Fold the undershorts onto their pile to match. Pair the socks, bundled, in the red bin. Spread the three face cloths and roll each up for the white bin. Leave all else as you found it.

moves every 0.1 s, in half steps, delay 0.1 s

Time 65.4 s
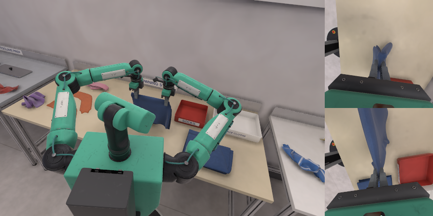C538 R524664471499600500532500595006e602630423 L475665487500600501532499595008e391619446

R501456522515496495500 L499456521517496495500
R500458530515496495500 L497456526517494495500
R499460538517496494500e481476506 L496460535517494495500
R498462546517496494500e478476507 L496462539517496495500
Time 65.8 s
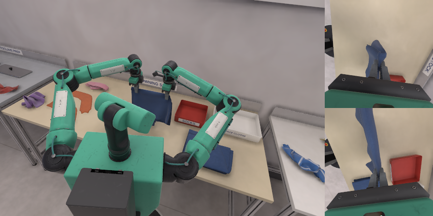C538 R525655476502599511529489595006e600626423 L475656492503599511529489595008e391614444

R498462552517496495500e475478510 L495462543517496495500
R496464556517496495500 L493462547517496495500
R497464561517496495500 L493464553516496497500
R497466565517496495500 L494464555516496497500
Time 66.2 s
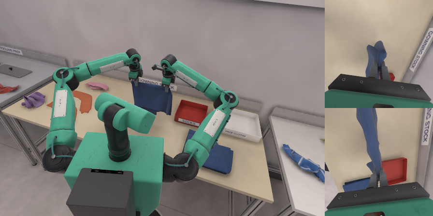C538 R524647488505597522525478594006e595621425 L474648502506597522526477594008e392612443

R498468570517496495500 L493468559517496495500
R496472573517496494500 L492470561517496495500
R495474577517496494500 L492472563517496495500
R494476573517496495500 L490476560515496495500
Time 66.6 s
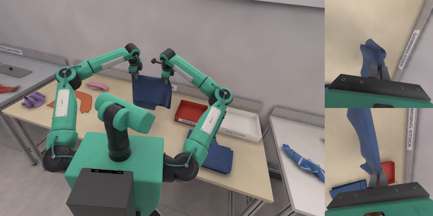C538 R524640505508594534521466591006e587618429 L473641518508594534522465591008e396611443

R496484545 L492486538510496497500
R498492516 L498492512
R502496501503500499500
R501498496
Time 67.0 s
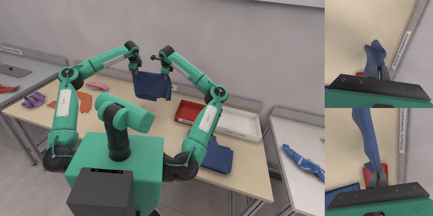C538 R523639512508592537520462590006e584618431 L472640523508592538520462590008e398611444

hold
hold
hold
hold
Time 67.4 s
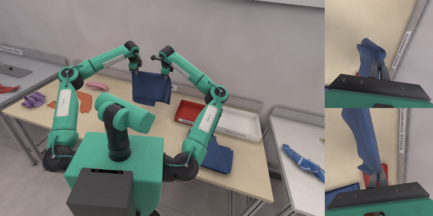C538 R523639512508592538520461590006e584618431 L472640523508592538520462590008e398611444

hold
hold
hold
hold
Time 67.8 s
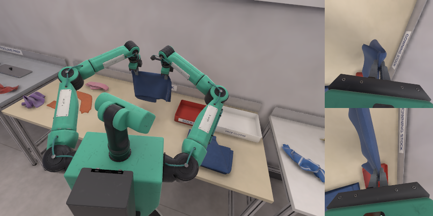C538 R523639512508592538520461590006e584618431 L472640523508592538520462590008e398611444

hold
hold
hold
hold
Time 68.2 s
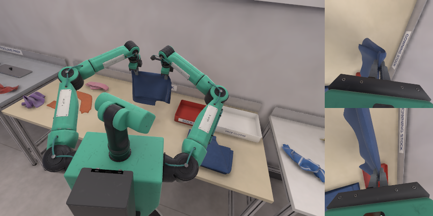C538 R523639512508592538520461590006e584618431 L472640523508592537520462590008e398611444

hold
hold
hold
hold
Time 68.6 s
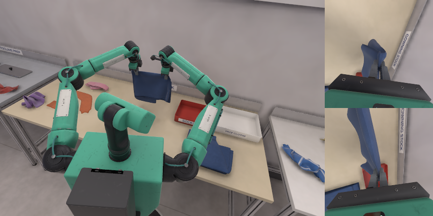C538 R523639512508592538520461590006e584618431 L472640523508592537520462590008e398611444

hold
hold
hold
hold
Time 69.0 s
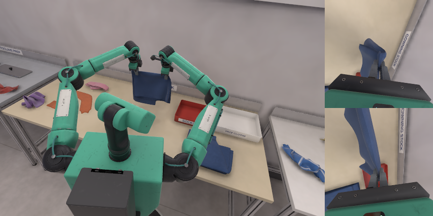C538 R523639512508592538520461590006e584618431 L472640523508592537520462590008e398611444

hold
hold
hold
hold
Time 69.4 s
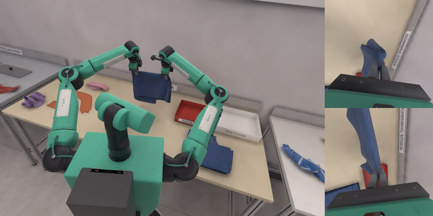C538 R523639512508592538520461590006e584618431 L472640523508592537520462590008e398611444

hold
hold
hold
hold
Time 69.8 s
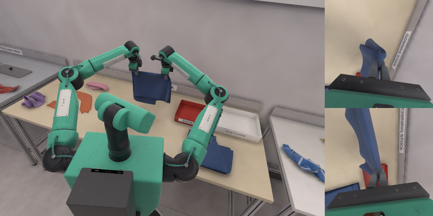C538 R523639512508592538520461590006e584618431 L472640523508592537520462590008e398611444

hold
hold
hold
hold
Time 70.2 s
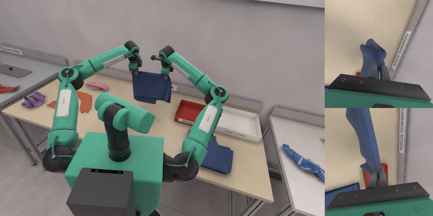C538 R523639512508592538520461590006e584618431 L472640523508592537520462590008e398611444

hold
hold
B498497499
B495491498
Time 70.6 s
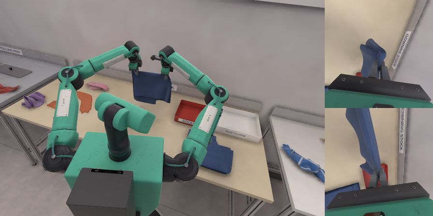C538 R524639512508592538520461590006e584618430 L473640523508592537520462590008e398611444

B490483498
B485474497
L505494493502500501500 B481466495
B477460494
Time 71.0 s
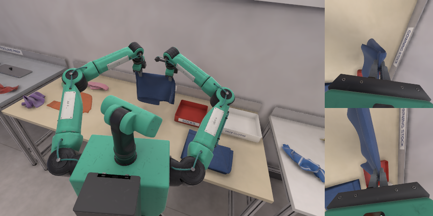C538 R532639506509592538521461590006e591618426 L482640518509592537520462590008e405611440

B474454493
B471449492
B468445492
B466441491
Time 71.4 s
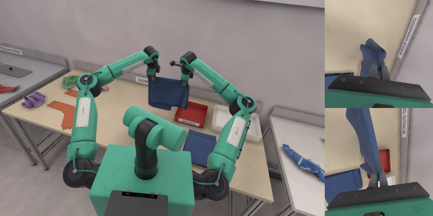C538 R556639492509592537523461589006e612618412 L505640505510592537523461589008e425611430

L501496496 B465439491
B465439491
B465440491
B466442491
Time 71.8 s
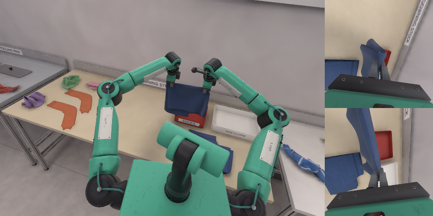C538 R586639474510592537525461589006e638618392 L536640488510592537525461589008e453611415

B468444492
B471449492
B473453493
B477460494
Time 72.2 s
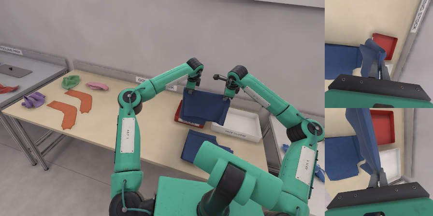C538 R612639456511592537527461588006e663618373 L562640472511592537527461588008e478611401

B480466495
B485474496
B490482497
B495490498
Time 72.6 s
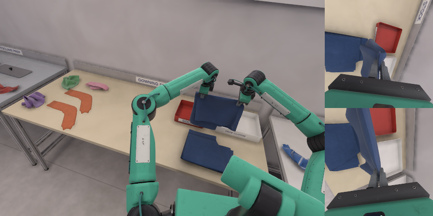C538 R627639446511592537528461588006e678618361 L577640462512592537528461588008e493611391

hold
hold
hold
hold
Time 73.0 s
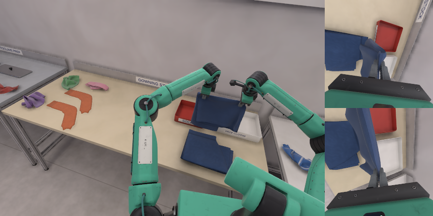C538 R628639445512592537528462588006e680618359 L578640462512592537528461588008e496611390

hold
hold
hold
hold
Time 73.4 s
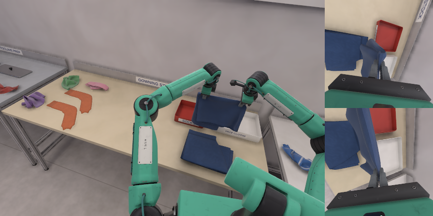C538 R628639445512592537529461588006e680618359 L578640461512592537528461588008e496611390

L499498497
hold
hold
hold
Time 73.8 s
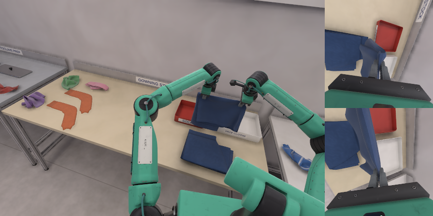C538 R628639445512592537529461588006e680618359 L578640461512592537528461588008e496611390

hold
hold
hold
hold
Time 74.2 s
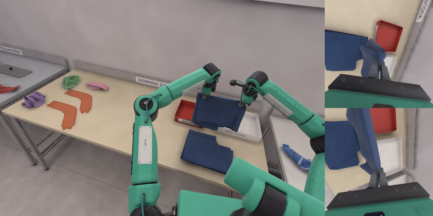C538 R628639445512592537529461588006e680618359 L578640461512592537528461588008e496611390

hold
hold
hold
R500500500 L498498499
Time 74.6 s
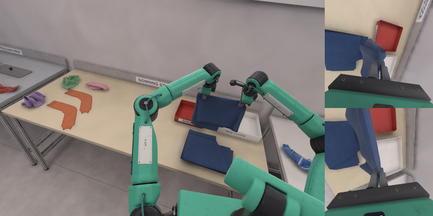C538 R628639445512592537529461588006e680618359 L578640461512592537528461588008e496611390

R503510510 L503510510
R508522520 L507522522
R511530523 L510530525
R509530521 L509528522
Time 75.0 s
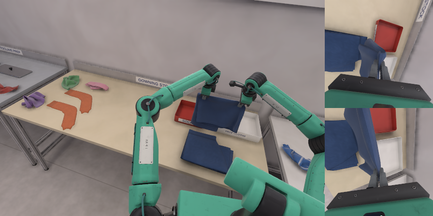C538 R629642448512592537529462588006e680619360 L579643465512592536528462588008e498612391

R506528513 L506526513
R502526505 L502524507503502499500
R500526500 L499528502
R499528497501502498500 L497528497
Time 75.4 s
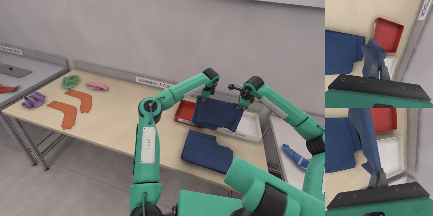C538 R631649451512592537529461588006e681623361 L581650468512592537529461587008e500616392

R500528496 L498528495
R498526493 L496524492
R495520483 L493520485
R491516471 L489516472
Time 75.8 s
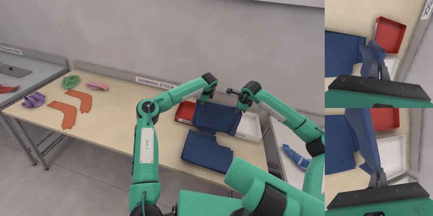C538 R630656451512592537529461588006e682625361 L581656467513592537529461587008e498619393

R487512461 L484512462
R486514457 L484512456
R487516461 L485514460
R489518466502500501500 L488518468
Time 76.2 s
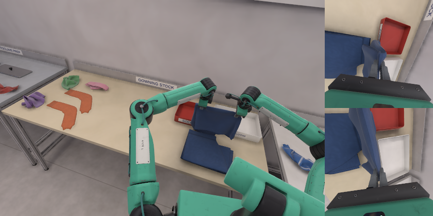C538 R628659443512592537529461587006e686627359 L578660459513592537529461587008e491619393

R491520471 L490520471502500501500
R491520471501500498500 L490520471
R491520471501500498500 L491520473503500499500
R493522474503500499500 L489522477
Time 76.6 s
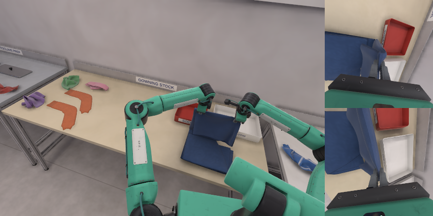C538 R626664437513592538529460587006e689629357 L576665453513592538529460587008e486620392

R493524478503500499500 L491522478503500499500
R492526480503500497500 L492524480504500500500
R494526481505500498500 L492526482504500500500
R495524483 L494524483505500498500
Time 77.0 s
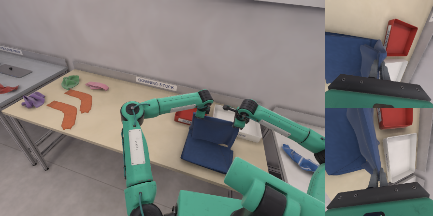C538 R624670433513591540528458586006e691631356 L575670449513591540529458586008e481622392

R498514489 L496514488
hold
R499498497
hold
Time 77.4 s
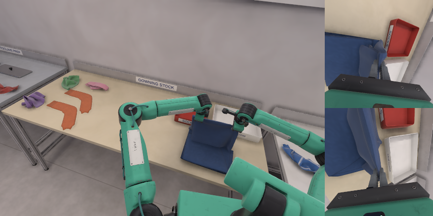C538 R624672431513590541528457586006e692633355 L574673448514590541528456585008e479623392

hold
hold
hold
hold
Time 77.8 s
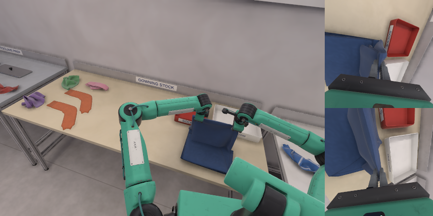C538 R624672431513590541528457586006e692633355 L574673448514590541528456585008e479623392

hold
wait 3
R495500483503502499500 L495500485
R491504471505502498500 L489502472504500500500e485494494
R489504466505500498500 L487504465e479494492
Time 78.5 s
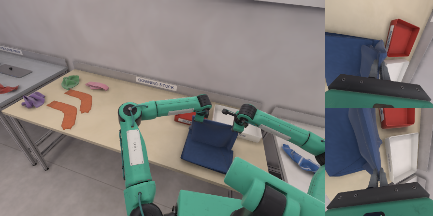C538 R623673429514590542529456585006e693633355 L574674446514590542528456585008e478623392

R489506466505500498500 L489506466505500498500
R492510469 L490510471505500498500
R491510471503500497500e503500497 L489510472504500500500
R491512473505500498500e503500497 L489510472504500500500
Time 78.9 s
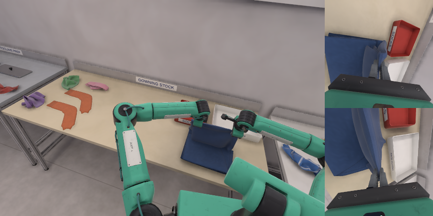C538 R621675423515588545528453584006e694633353 L572676439515588545528453584008e474622390

R491512473507500498500e503502497 L489510472507500498500
R493514474507500498500 L491514473508500496500
R493516474506500496500 L492516476508500496500
R493520474506500496500 L491520478507500498500
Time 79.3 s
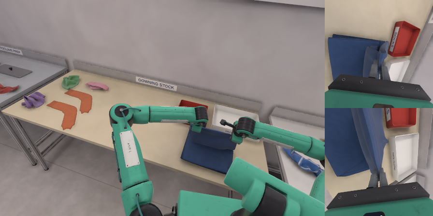C538 R619678418516586549527449582006e695633352 L570679434517586549527449581008e470623389

R492520476507502498500 L491520478507500498500
R494522476507502498500 L492522476507500498500
R495522479505500498500 L493522478507500498500
R496514488 L494514487
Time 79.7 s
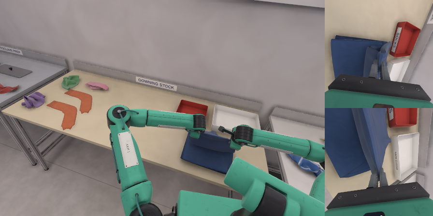C538 R618683413517583553526445579006e696635353 L568684429518583553526444579008e467625389

R500504496503500499500
R501498498
hold
hold
hold
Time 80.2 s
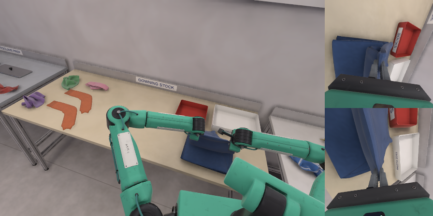C538 R618684412517582554526443578006e696636353 L568685429518583553526444578008e466626389

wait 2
R497510486503500499500 L496508488503500499500e498500499
R494522476503500497500 L493520478505500498500e494506500
R493526474505502498500 L491526473507500498500e493516502
R492526476505502498500 L490526475e489542507
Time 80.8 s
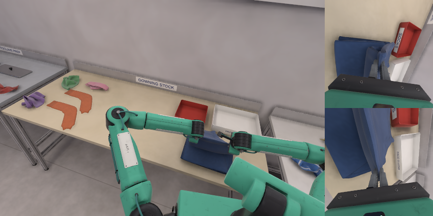C538 R617688409518581555525442577006e696637353 L567688426519581555526442577008e466627389

R492526476505500498500 L491526478505500498500e483572511
R494526476505500498500 L491526479507498498500e481586512
R493524478505500498500 L491524479507498498500e488580508
R493526478505500498500 L491524479507500498500e486578503
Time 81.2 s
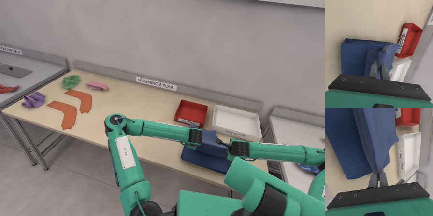C538 R615694405519579558525439575006e695640354 L566694421519579558525439575008e463639390

R495524479505500498500 L492522480507500498500e491568501
R494522481505500498500 L492524482e494562500
R496522482505502498500 L494522483504500500500
R496524482 L494522483504500500500e495552496
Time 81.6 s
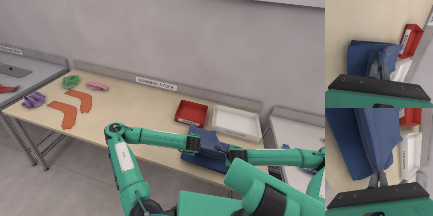C538 R614699401520577561524436573006e694643356 L564700417520577560524436573008e461654391

R496522482503500499500 L494520483504500500500e493552495
R495522483503500499500 L493522485e496548494
R495522483 L493520485503498499500e496538494
R497520484503500497500 L493520485504498500500e494538493
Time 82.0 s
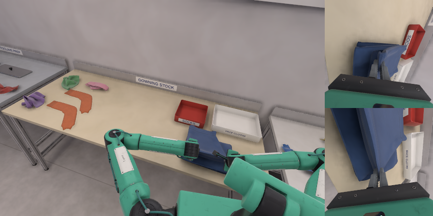C538 R613705397520575563524434571005e693647358 L563705414521575562523434572008e459665389

R497520484 L495520485504500500500e492536493
R497520486503502499500 L494520487e495534492
R498520489503502499500 L494520487503500499500e493532491
R498518489 L495518490e496528492
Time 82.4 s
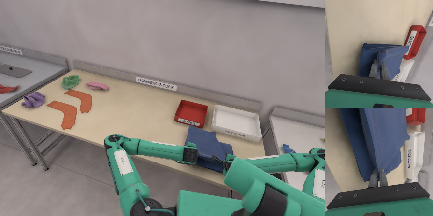C538 R612709395521574564523432570006e691650359 L562710411522574564523433570008e458673388

R499512491501500498500 L496512492
L497504497502500501500
hold
L498504499
